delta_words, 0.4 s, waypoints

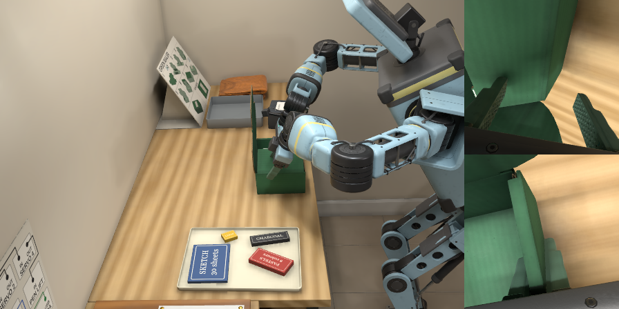R 87 949 1652, -39 92 2, 5 0 100, 9. L 69 855 1411, -37 85 38, -19 33 -92, 76. Base. Camera 970, -3 50 87, 100 7 0

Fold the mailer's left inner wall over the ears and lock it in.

R left 1 down 20 away 2 tipleft 1 close 9 L right 2 down 48 away 17 tipnear 12 ccw 5 open 1 B500500500
